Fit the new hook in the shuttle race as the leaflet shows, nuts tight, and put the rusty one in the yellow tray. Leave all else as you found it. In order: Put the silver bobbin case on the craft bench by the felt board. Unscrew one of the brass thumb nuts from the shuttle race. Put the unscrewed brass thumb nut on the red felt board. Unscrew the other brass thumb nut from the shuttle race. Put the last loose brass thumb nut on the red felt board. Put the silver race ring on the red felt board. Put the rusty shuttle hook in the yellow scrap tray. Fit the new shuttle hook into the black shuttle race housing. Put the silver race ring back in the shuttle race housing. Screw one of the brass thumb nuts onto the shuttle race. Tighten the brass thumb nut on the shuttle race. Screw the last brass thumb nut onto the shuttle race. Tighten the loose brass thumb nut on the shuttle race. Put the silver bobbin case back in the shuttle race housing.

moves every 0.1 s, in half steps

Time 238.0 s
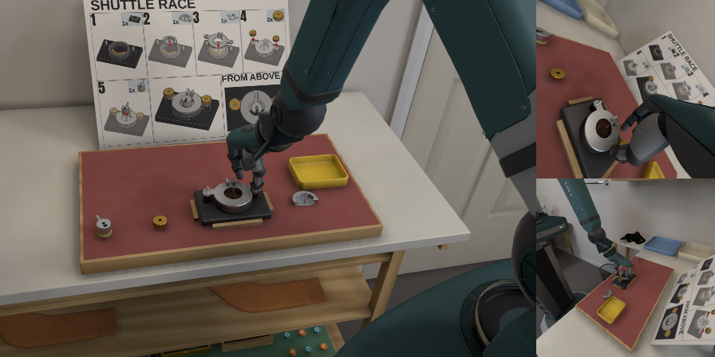C538 R502648443509599507440500580018t516523624i515568626m506544574e535516385

R512500508500502500500t499502500
R514500508500502500500t497503500
R514500508500504500500
R512500510t495503500
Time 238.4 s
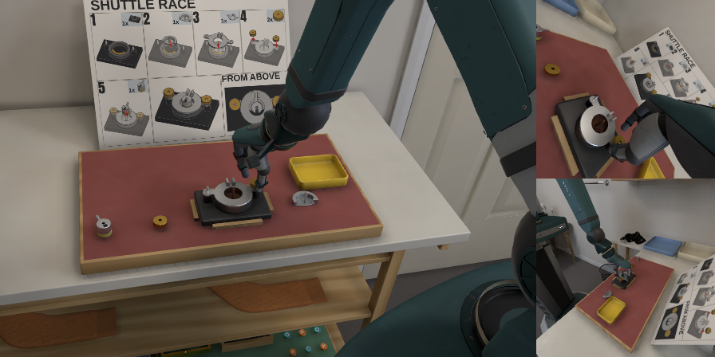C538 R504648444509599507442500581018t518523625i515568626m506544574e536516385

R509500511500502500500t495503500
R507500512500502500500
R506498514t497505499
R509498513502502501500
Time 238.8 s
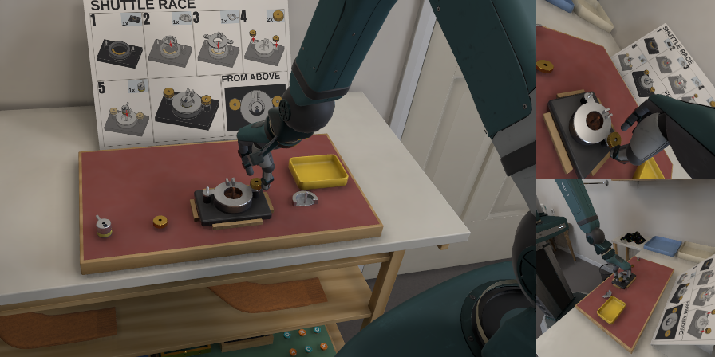C538 R506648446510599506443500582019t513522625i515568626m506544574e537516386

R511500505t500506499
R505500489t501505499
R497500476500498500500t502503500
R490500476500496500500t503499500
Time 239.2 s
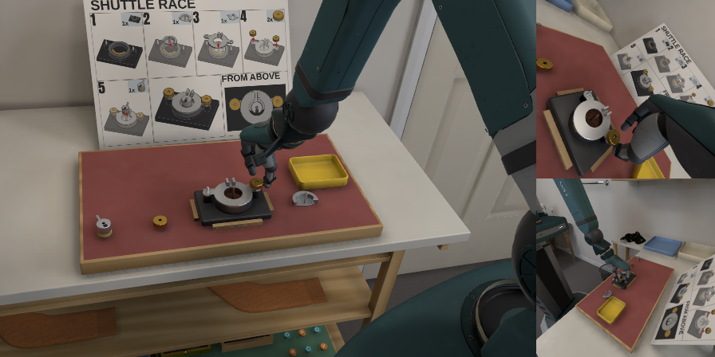C538 R507648446509599507444499583014t512528624i515568626m506544574e538515386

R490500485
Rt504499500
Rt503499500
hold
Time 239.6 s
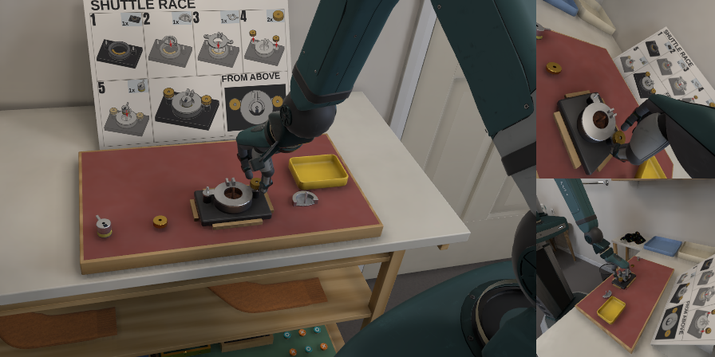C538 R505648443509599507442499582016t516525624i515568626m506544574e537515385

R498500499
hold
Rt499500500
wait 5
R504500495498504501500t500490500i500511500
